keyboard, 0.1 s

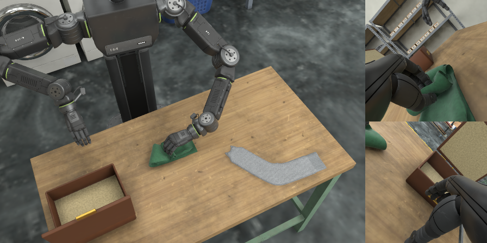R -426 1177 805, 2 100 -5, 50 -5 -87, 79, tips 12 -6 105, 18 85 105, 3 85 105, -11 86 102, -23 85 87. L -98 1279 795, -49 85 -22, 77 53 34, 9, tips 13 -29 104, 18 -51 105, 3 -51 105, -11 -49 102, -24 -51 92. Base. Camera 1309, -2 81 59, 100 3 0

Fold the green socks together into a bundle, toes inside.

L> d3 r1 w2 i1 l3 z14 thumb 0 7 0 index 0 -6 1 middle 0 -6 0 ring -1 -5 0 little 0 -5 0
